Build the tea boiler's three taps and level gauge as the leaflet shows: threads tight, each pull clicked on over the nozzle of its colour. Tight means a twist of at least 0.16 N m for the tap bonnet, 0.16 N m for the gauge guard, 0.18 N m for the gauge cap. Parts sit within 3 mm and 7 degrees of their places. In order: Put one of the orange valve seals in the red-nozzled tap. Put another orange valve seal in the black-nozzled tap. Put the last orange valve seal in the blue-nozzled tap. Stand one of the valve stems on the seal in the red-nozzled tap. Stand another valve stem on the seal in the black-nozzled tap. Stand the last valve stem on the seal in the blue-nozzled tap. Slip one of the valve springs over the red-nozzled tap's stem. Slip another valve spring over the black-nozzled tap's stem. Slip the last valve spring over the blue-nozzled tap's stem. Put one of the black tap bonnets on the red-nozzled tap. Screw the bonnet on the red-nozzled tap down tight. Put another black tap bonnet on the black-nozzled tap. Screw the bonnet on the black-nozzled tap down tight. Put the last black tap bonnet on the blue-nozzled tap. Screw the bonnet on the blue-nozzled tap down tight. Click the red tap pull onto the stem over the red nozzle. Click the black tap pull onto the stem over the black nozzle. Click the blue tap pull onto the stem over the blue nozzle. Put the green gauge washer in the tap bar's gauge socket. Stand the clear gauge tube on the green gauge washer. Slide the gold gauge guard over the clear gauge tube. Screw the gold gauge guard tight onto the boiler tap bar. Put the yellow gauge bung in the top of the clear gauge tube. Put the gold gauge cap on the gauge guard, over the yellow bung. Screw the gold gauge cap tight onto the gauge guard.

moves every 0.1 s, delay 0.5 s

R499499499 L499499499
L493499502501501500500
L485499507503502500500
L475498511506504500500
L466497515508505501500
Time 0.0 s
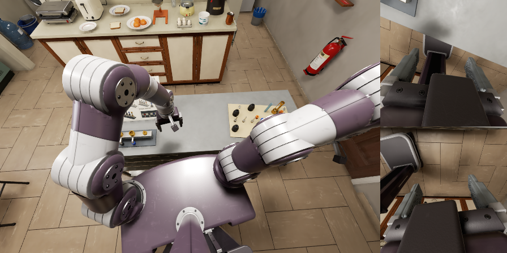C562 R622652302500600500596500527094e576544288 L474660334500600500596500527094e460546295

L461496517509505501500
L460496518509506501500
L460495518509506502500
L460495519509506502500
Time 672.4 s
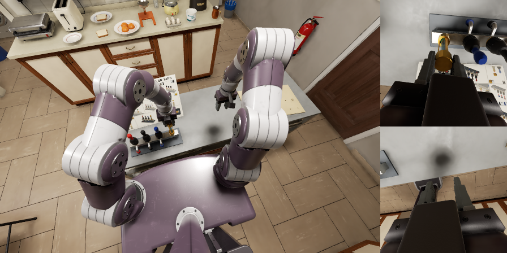C562 R543662364499600500596501527040e539549321 L470675345500600500402500483034e460560307

hold
L500499498500499500500
L500499498500484500500
L499499499500462500500
L499500499500450500500
L499500499500447500500
L499499499500447500500
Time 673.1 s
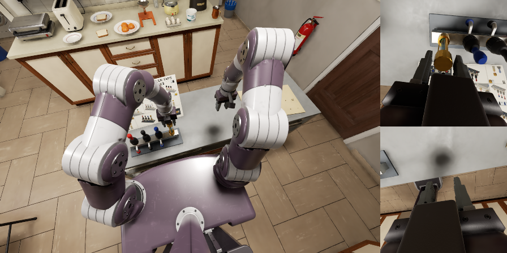C562 R543662364499600500596501527040e540549321 L470675345500600500402500483044e460560307

L499499499500447500500
L500499498500447500500
L500499498500448500500
L499499499500447500500
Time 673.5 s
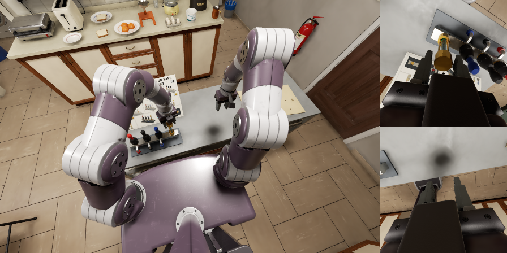C562 R543662364499600500596501527040e540549321 L470675345500600500420500439044e460560307

L499499499499447500500
L499499499499448500500
L499500499500447501500
L500500499500447501500
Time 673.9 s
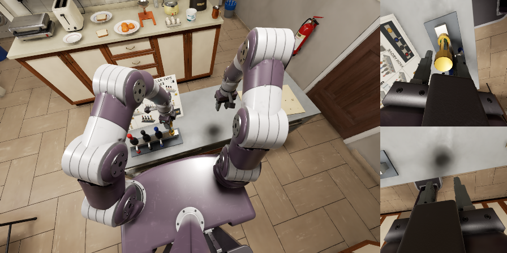C562 R543662364499600500596501527040e540549321 L470675345500600500489500401044e460560307

L500499499500448500500
L499499499500447500500
L499499498500447500500
L500499498500447500500
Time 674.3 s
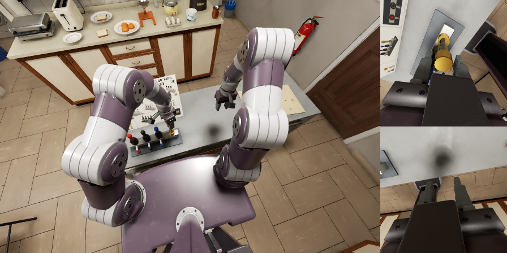C562 R543662364499600500596501527040e540549321 L470675345500600499564499423044e460560307

L500499499501447500500
L499499499501448500500
L499499498500448500500
L499500499500447500500
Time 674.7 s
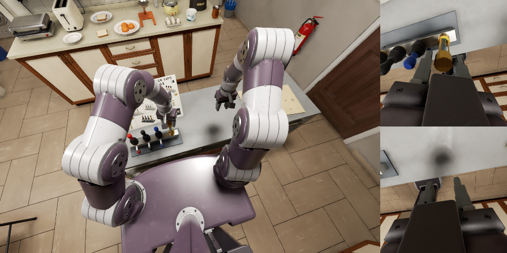C562 R543662364499600500596501527040e540549321 L470675346500600499600500493044e460560307

L499500499500447500500
L499499499500447500500
L500499499500447500500
L500499498500447500500
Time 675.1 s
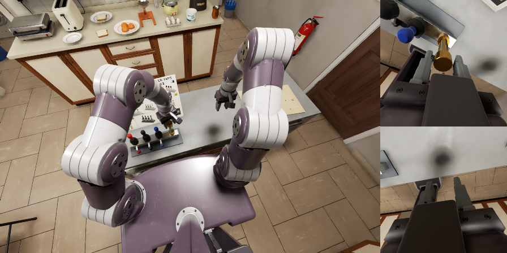C562 R543662364499600500596501527040e540549321 L470675345500600500574500567044e460560307

L499499498501448500500
L499499499501463500500
L500499499500485500500
hold
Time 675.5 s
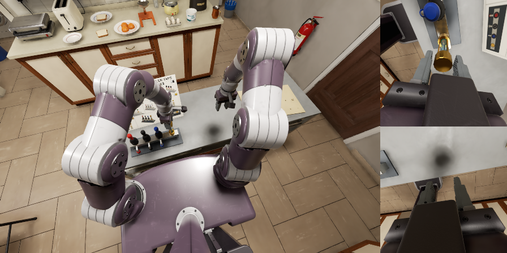C562 R543662364499600500596501527040e540549321 L470675345500600499502501600044e460561307

hold
L499500499500500500496
hold
L499499498500500500496
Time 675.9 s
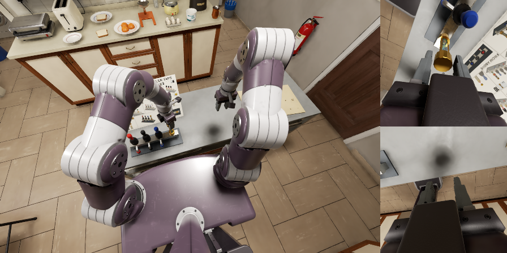C562 R543662364499600500596501527040e540549321 L470675345500600500436500577044e460560307

hold
L499499499500500500496
hold
L499499499501500500496
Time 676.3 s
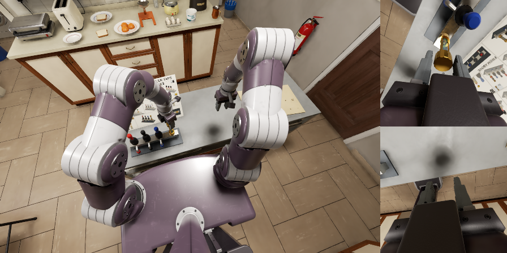C562 R543662364499600500596501527040e540549321 L470675345500600499434501575040e460561307

hold
hold
L499499499500505500500
L499500499500520500500
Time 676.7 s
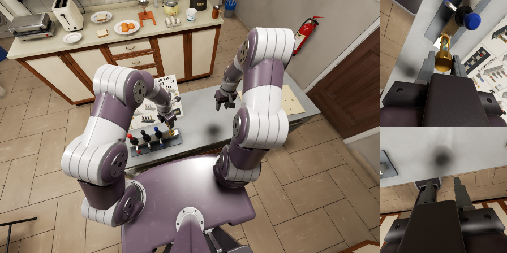C562 R543662364499600500596501527040e540549321 L470675345500600499434501575034e460561307

L499500499500533500500
L499501499500537500500
L500501499500538500500
L500500499500538500500
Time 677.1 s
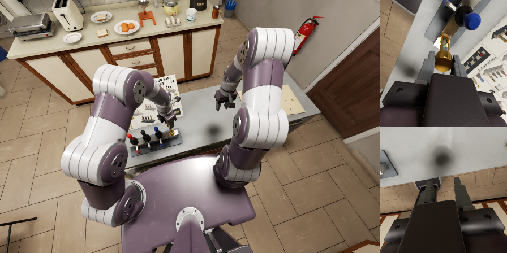C562 R543662364499600500596501527040e540549321 L470675345500600500434500575034e460560307

L499500499500538499500
L499500499500538500500
L500500499500538500500
L499500499500538500500
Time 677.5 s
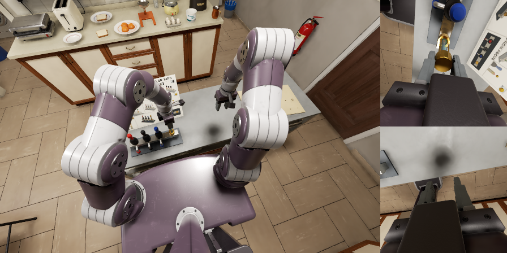C562 R543662364499600500596501527040e540549321 L470675345500600500471500596034e460561307

L499500499500538500500
L500500499500538500500
L499501499500538500500
L499500499500538499500
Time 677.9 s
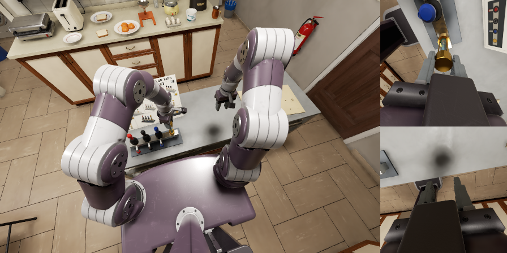C562 R543662364499600500596501527040e539549321 L470675345500600500528500596034e460561307

L499500498500538500500
L499500499500538500500
L499500499500538500500
L499500498500538500500
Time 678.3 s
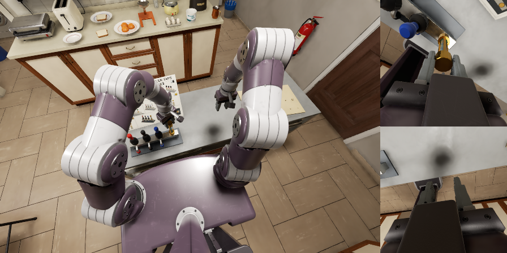C562 R543662364499600500596501527040e540549321 L470675345500600500576500565034e460561307

L499500499500538500500
L499500499500538500500
L499500498500538499500
L499500498500538499500
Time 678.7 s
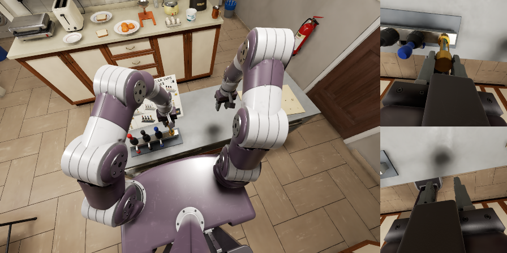C562 R543662364499600500596501527040e539549321 L470675345500600500599500512034e460561307

L499500499500538500500
L499501499500538500500
L499500499500538500500
L499500499500538500500
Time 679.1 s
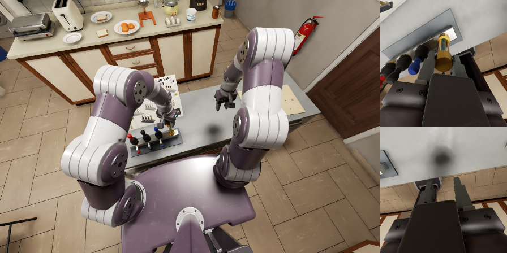C562 R543662364499600500596501527040e539549321 L470675346500600500590500455034e460561307

L499500499500538500500
L499500499500538500500
L499500499500538500500
L499500499500538500500
